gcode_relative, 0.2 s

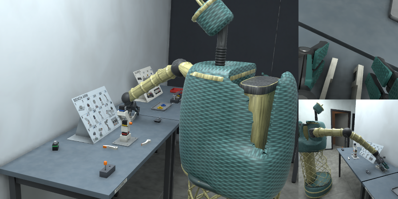R 1000 -618 39, 33 -69 -64, -90 -43 1, 72. Base. Camera -512 1289 764, 56 -79 -25, -81 -59 3

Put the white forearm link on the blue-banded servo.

G91 G1 X0.8 Y-1.3 Z-3.6 A0.0 B0.0 C0.0 S62.3
